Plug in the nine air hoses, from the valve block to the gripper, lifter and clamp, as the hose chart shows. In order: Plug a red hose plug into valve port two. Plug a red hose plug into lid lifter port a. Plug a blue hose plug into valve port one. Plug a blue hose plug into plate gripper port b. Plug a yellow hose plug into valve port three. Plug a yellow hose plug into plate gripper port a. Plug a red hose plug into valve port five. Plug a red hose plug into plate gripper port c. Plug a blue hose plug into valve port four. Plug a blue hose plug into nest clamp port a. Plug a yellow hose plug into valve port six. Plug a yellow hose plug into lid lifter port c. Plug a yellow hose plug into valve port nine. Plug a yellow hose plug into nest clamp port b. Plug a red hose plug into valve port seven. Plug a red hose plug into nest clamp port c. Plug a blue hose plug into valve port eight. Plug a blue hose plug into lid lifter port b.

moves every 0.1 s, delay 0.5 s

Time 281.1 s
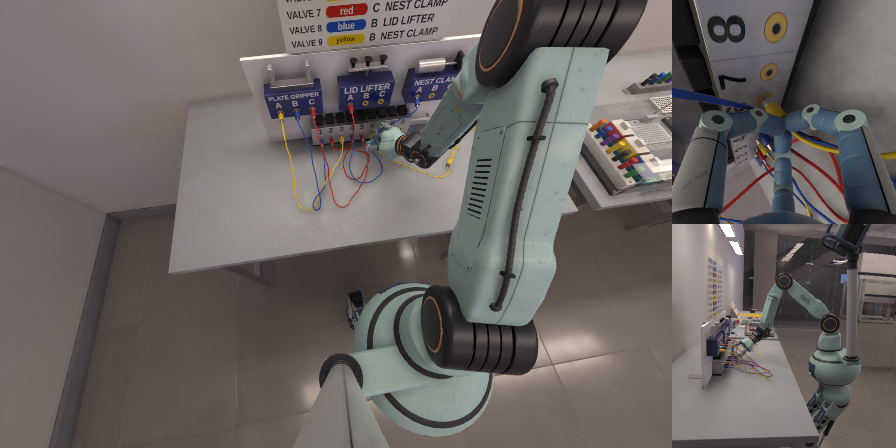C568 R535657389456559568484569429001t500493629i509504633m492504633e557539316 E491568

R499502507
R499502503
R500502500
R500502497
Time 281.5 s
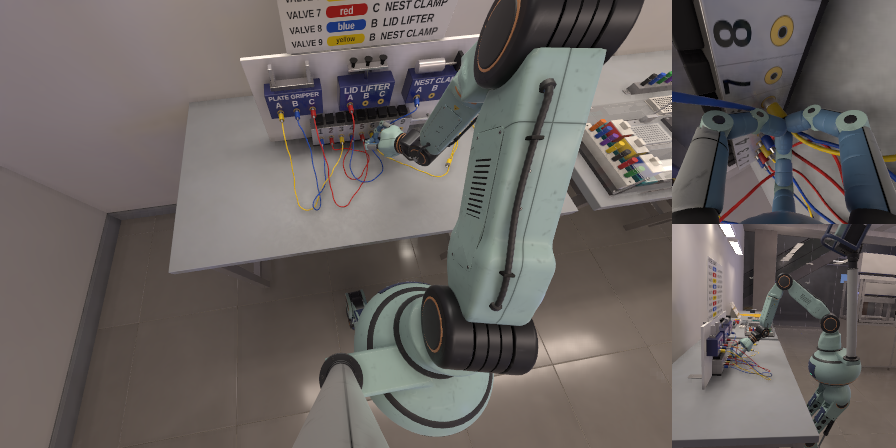C568 R534656391456560567484569429001t500494629i509505632m491505632e557539317 E491568

hold
hold
R500501499
hold
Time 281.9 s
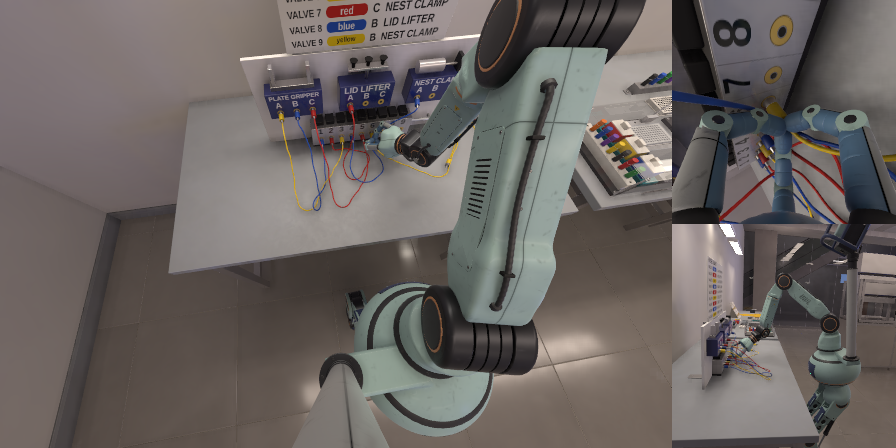C568 R535657390456559568484569429001t500494629i508504632m492504632e557539316 E491568

hold
hold
hold
hold
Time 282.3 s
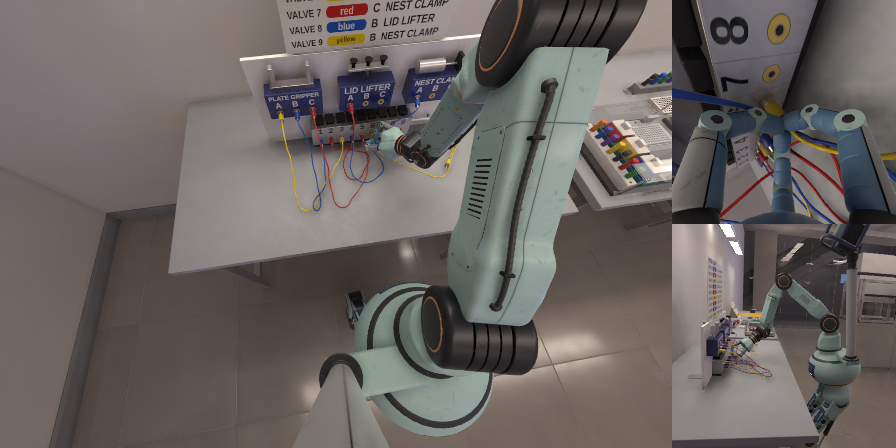C568 R535657389456559568484569430001t500492630i508503633m492502633e557539315 E491568

Rt500505497i488495490m512495490
R500501500t500498500i496500495m504500495
Rt500490502i505506499m495506499
Rt500488503i509508500m491508500
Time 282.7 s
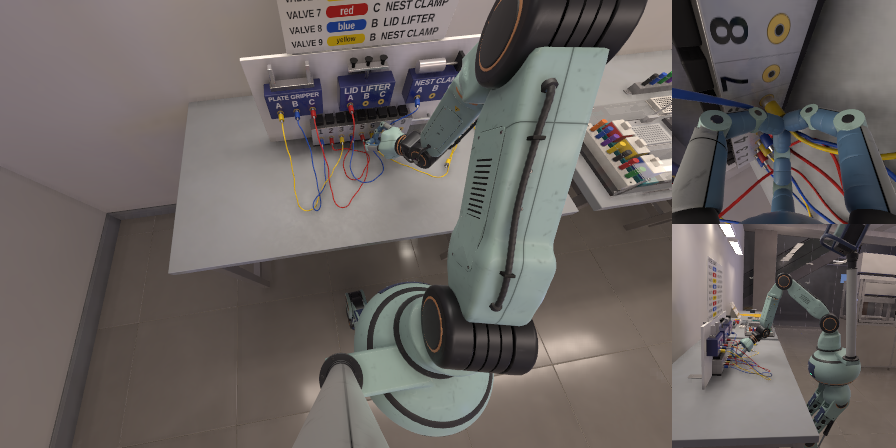C568 R535657389456559568484569430001t500492630i508502633m492502633e557539315 E491568

Rt500488503i510508501m490508501
Rt500492502m491506501
Rt500495501i503501501m497502501
hold
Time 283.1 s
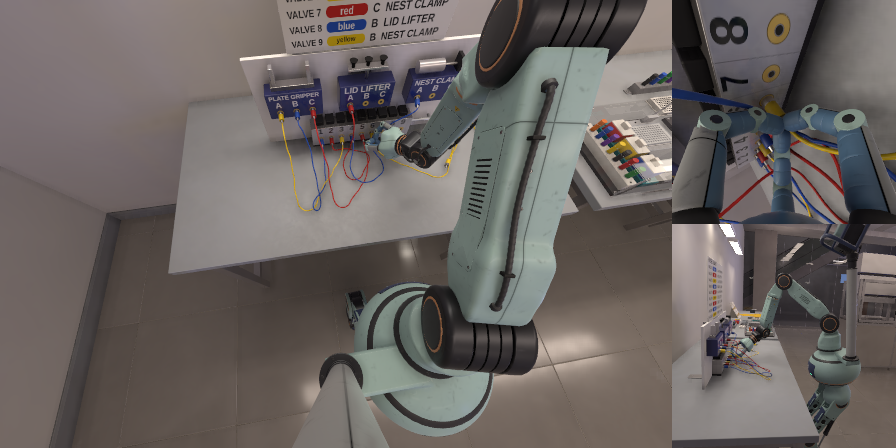C568 R535657389456559568484569429002t500491630i508503632m492502632e557539315 E491568

Ri499499500m501499500
R500500501t500501500m501499500
hold
Rt500502500
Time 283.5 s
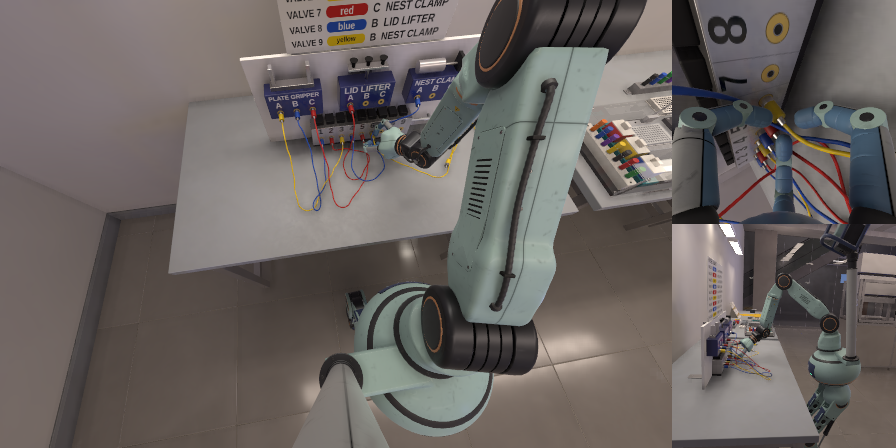C568 R535657389456559568484569429027t500478633i518511632m482511632e557539315 E491568

R500499499
R500498498t500502500
R500496497
R501492495t500502499
R501490492
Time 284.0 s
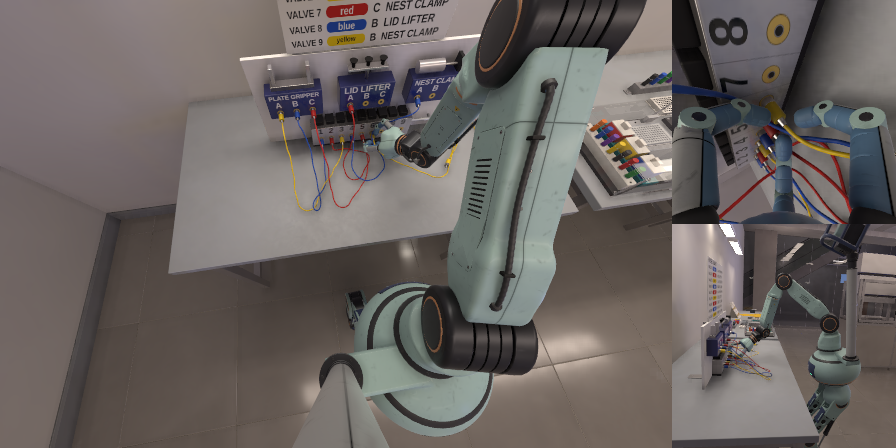C568 R535657389456559568484569429026t500477633i517510633m482510633e557539315 E491568

R501490490
R501492493
R501496497
hold
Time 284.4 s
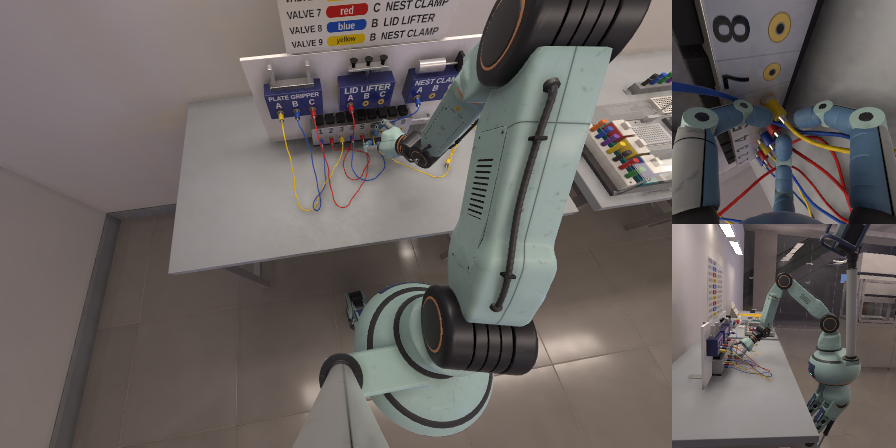C568 R535656388456559568484569429025t500479633i517510633m482510633e557538315 E491568

hold
hold
R502496491
R504491481
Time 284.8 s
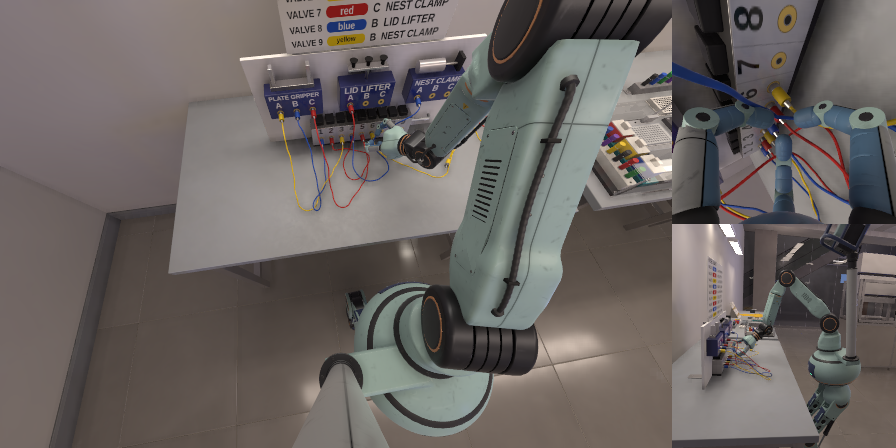C568 R535652385457559568484569429024t500480632i517510633m482510633e557534311 E491568

R507486473
R511482468
R520475468500501500500
R529468470501502500500
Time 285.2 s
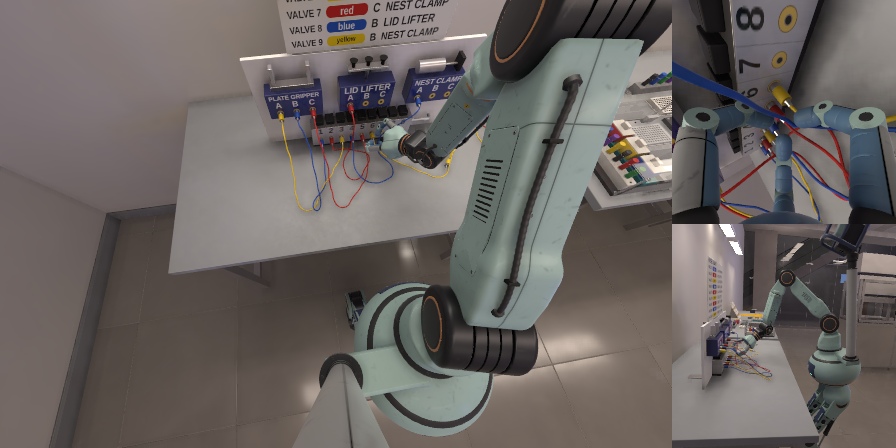C568 R535652384456559568484569429024t500480632i517510633m482510633e557533311 E491568

R536465478501503499500
R541465486501504498500
R545467492501504497500
R548471497500504496500
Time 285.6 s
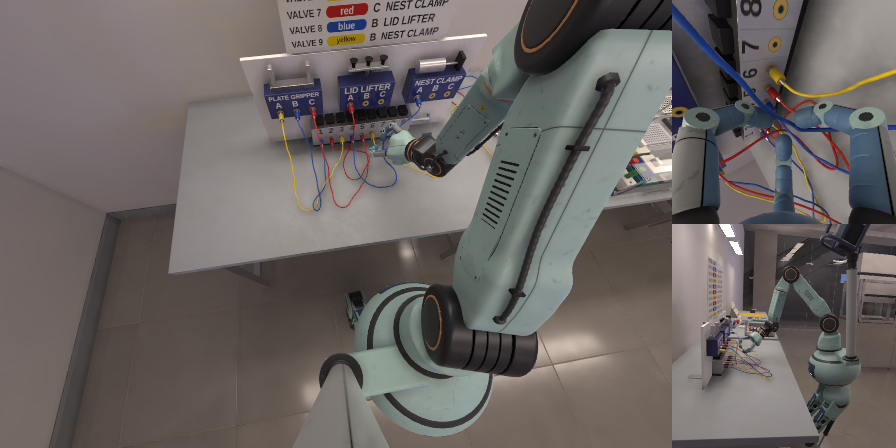C568 R539646374457559568484569430024t500480632i517510633m482510633e559527304 E491568

R551479506499503495500
R553487516499502494500
R554493523499502494500
R552497525498501494500
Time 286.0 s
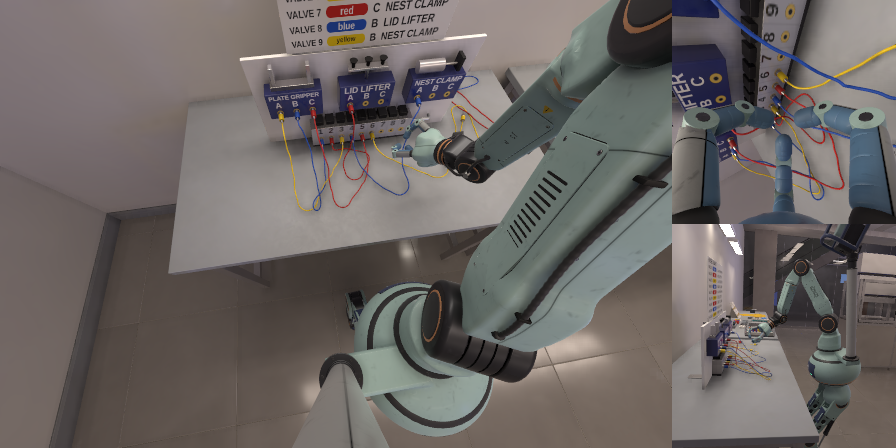C568 R554631364461559571482571432024t500481632i517510633m482510633e563515287 E491568

R551500526498500493500
R550501528498500492500
R548505531497499492500
R545511535496498492500
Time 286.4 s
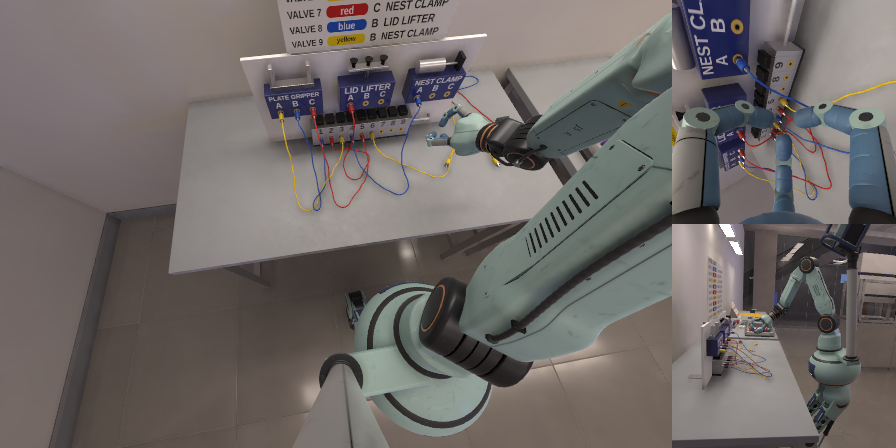C568 R576621366468561572484572432024t500481632i517510633m482510633e567512280 E491568

R538518538496497492500
R532524541497496491500
R528528543497496491500
R525529541497496491500
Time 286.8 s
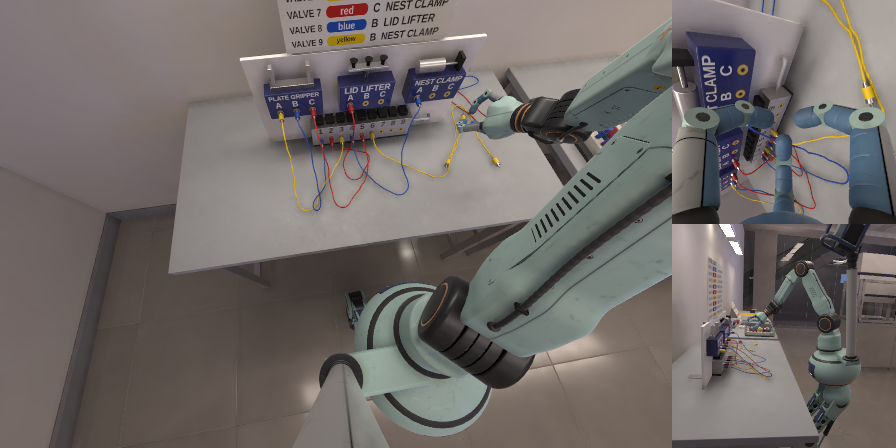C568 R598621377474567570491571430024t500481632i517510633m482510633e576517286 E491568

R520529537498497492500
R514529532499498493500
R508526525500499495500
R504523519501500497500
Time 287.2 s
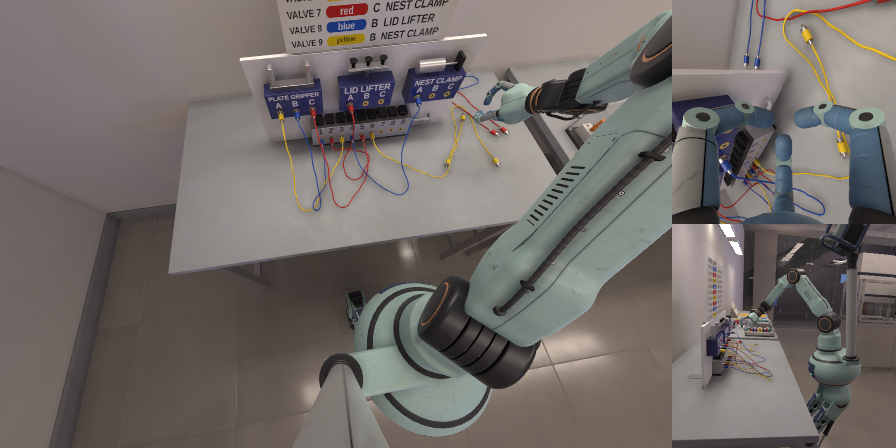C568 R616629393479574564503566425024t500481632i517510633m482510633e586530299 E491568

R501518513501500498500
R500513509
R499506504
R499502501
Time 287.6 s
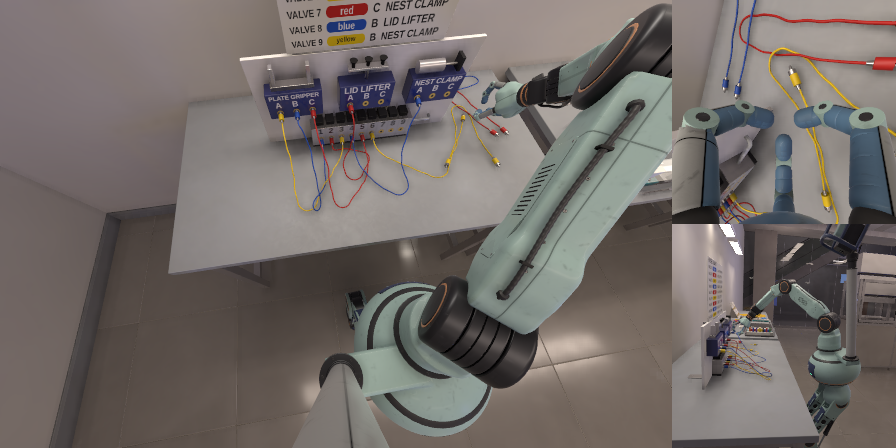C568 R626641408484579560515562423024t500481632i517510633m482510633e592547311 E491568

hold
R500500500
R500500501500501500500
R498504502500506500500
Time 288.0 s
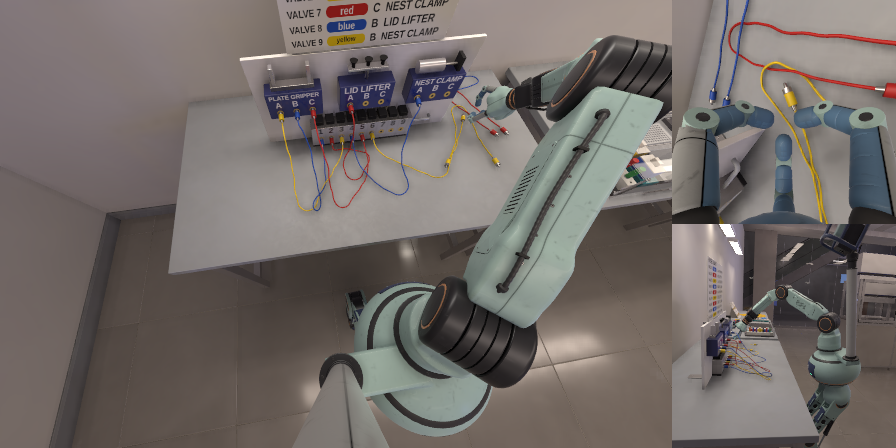C568 R627650415486579560517561423024t500481632i517510633m482510633e594555315 E491568

R496509503500512500500
R495511503500515499500
R496510504500516499500
R496510504500515500500
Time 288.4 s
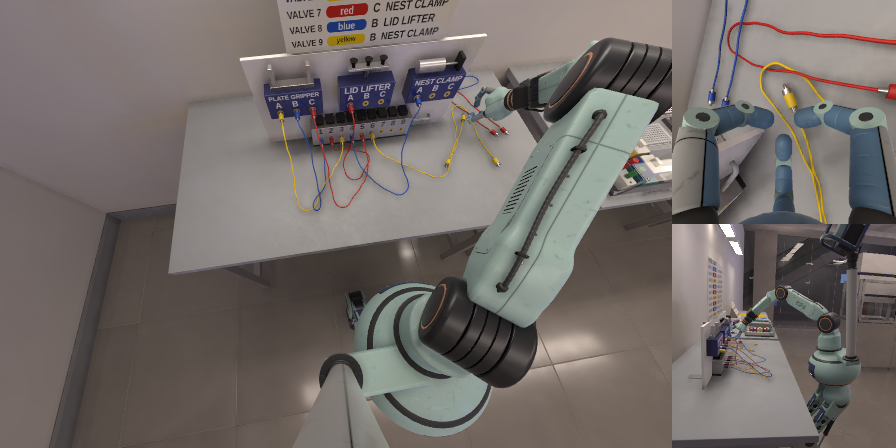C568 R627650415487579560517562423024t500481632i517510633m482510633e594556316 E491568

R495511504500515500500
R495511504499515499500
R496511504499515499500
R498511505500509500500
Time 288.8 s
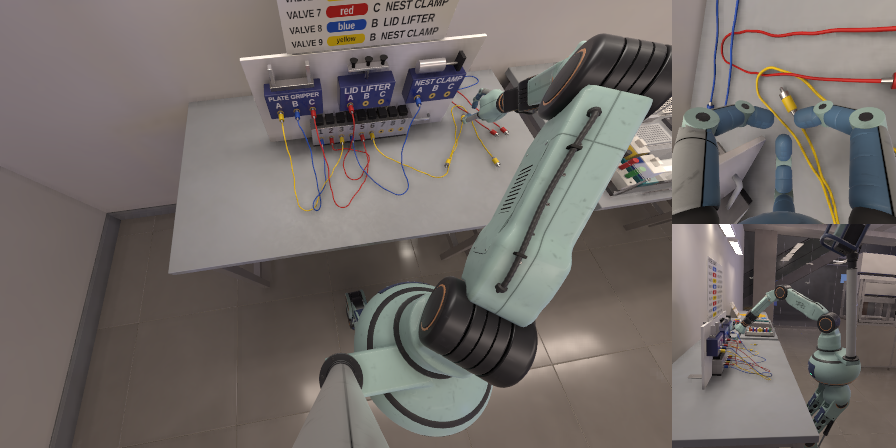C568 R626653416496579562505562421024t500481632i517510633m482510633e591555317 E491568

R500510505
R501509503
R500506502
R500502501
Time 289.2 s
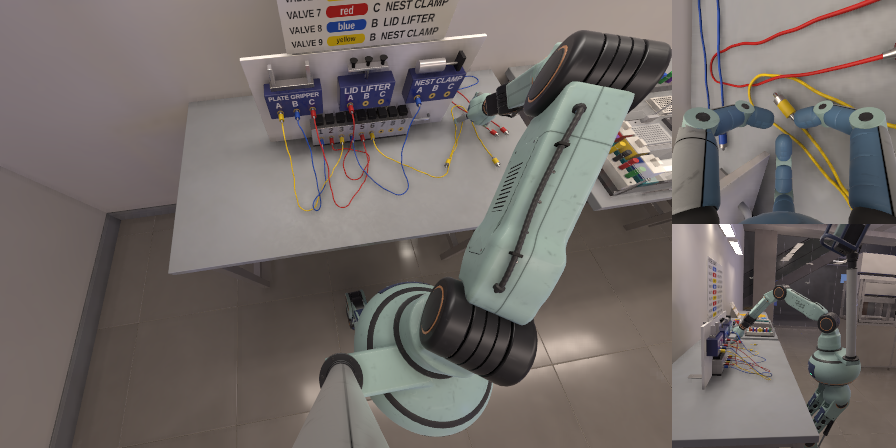C568 R625658418510579560487561422024t500481632i517510633m482510633e586555319 E491568

hold
hold
R500501500500501500500
R500502500500503500500
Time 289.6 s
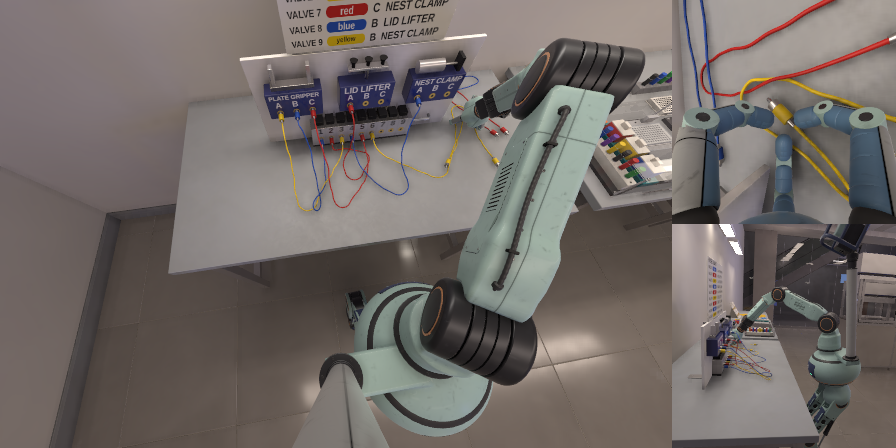C568 R624662420515579559481561423024t500481632i517510633m482510633e585559322 E491568

R500505499500503499500
R499508499
R500508500
R500507500i500501500
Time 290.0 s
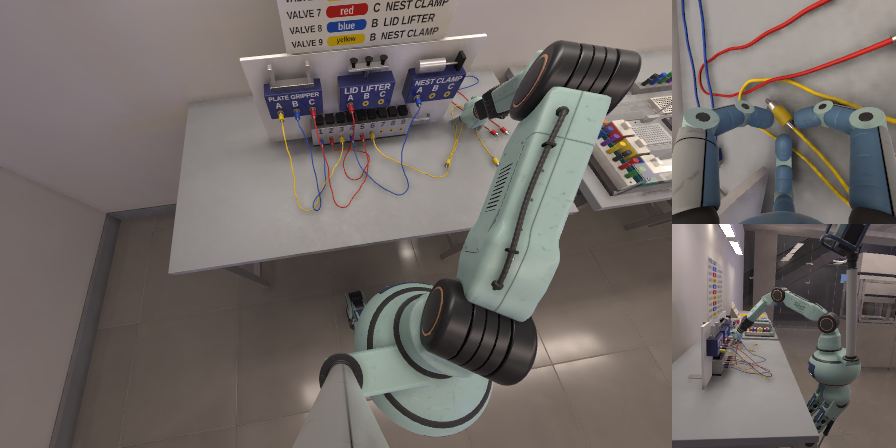C568 R624663420515579559481561423024t500481632i517510633m482510633e585559322 E491568

R500505501t500504500i496499500m504500501
Ri496500501
R501503502t500504500m504501501
Rt500499501i495500501m505501501
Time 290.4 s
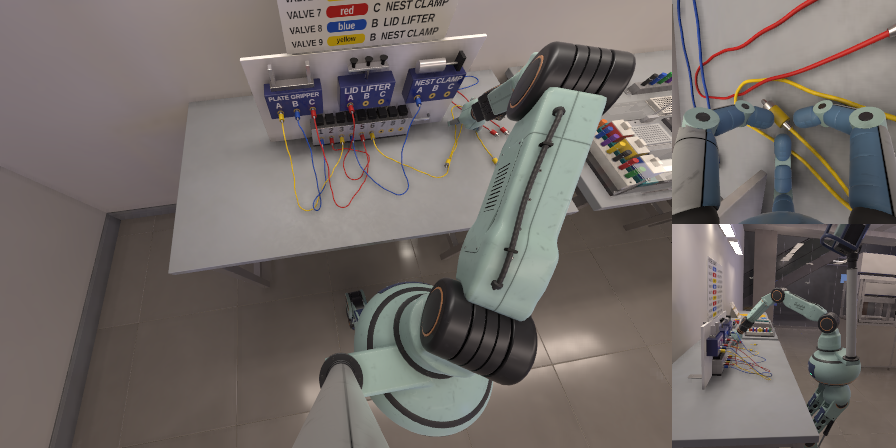C568 R624664420517579559479562424022t500481632i517508632m483508632e584560323 E491568

Rt500499500i495499500m505500500
Ri495499500m505500501
Ri495499500m504499501
Ri495499500m504499500
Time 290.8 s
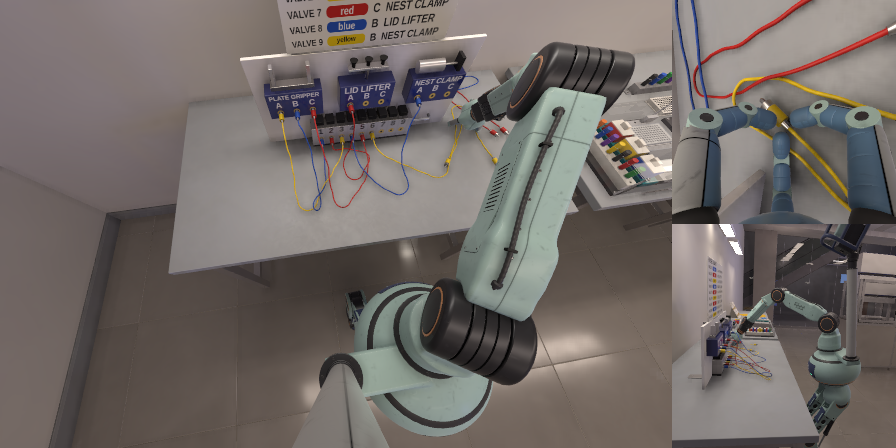C568 R624665420517579559479561424017t500483632i515506632m485505632e584560323 E491568

Rt500501500i498500499m502501499
Rt500504498i495498496m505499497
R500503501t500505498i495498496
hold
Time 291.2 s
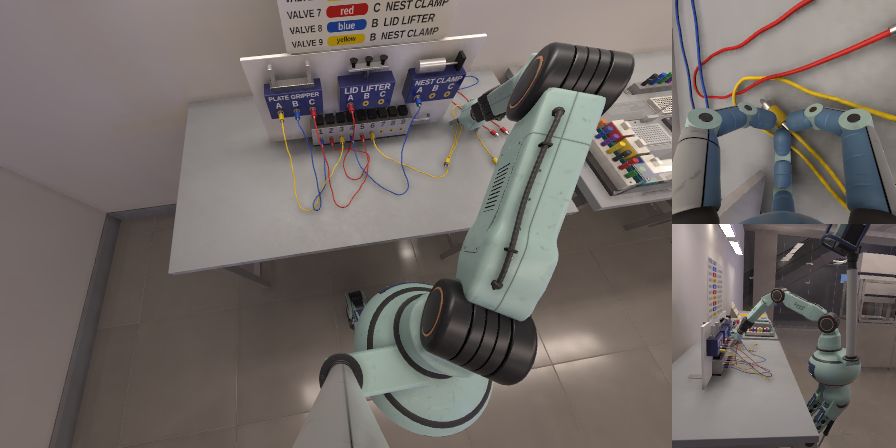C568 R624665420517579559479561424010t500483632i510505632m490504632e584560323 E491568

hold
hold
hold
hold
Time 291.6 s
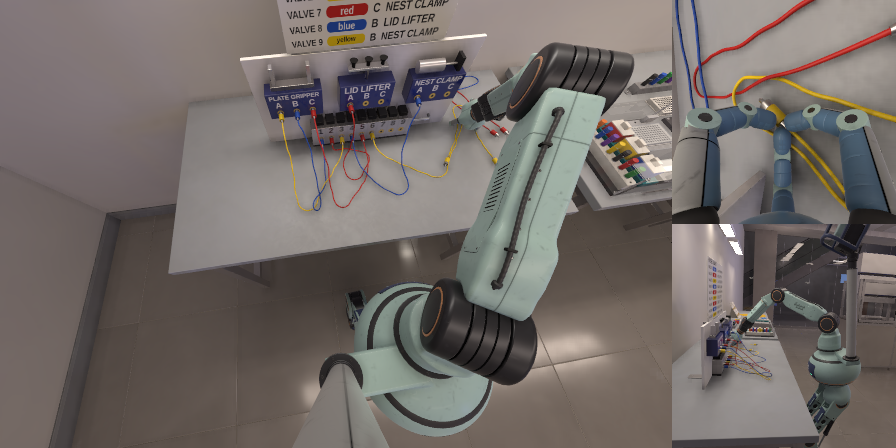C568 R624665420517579559479562424008t500483632i509504632m490503632e584560323 E491568

R500497500t500502500
R500494500m505499497
R501490500t500502500i494498497m506499497
R501486499t500502499i493497496m507498496
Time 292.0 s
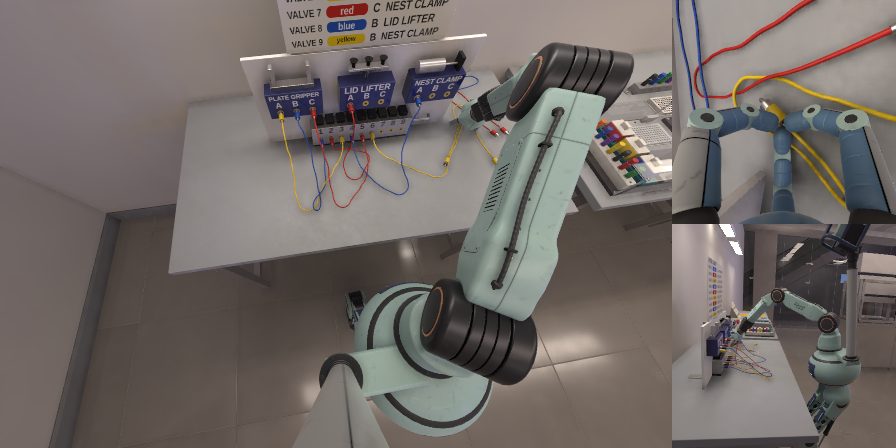C568 R624665420517579559479562424007t500485631i509504632m491503632e584560323 E491568

R498482496500500501500t500503499
R495480491500500502500t500503499i492496495m509497495
R492476484499499503500t500504499i491496494m510497494
R488474476498499504500t500503499i490496493m510497493
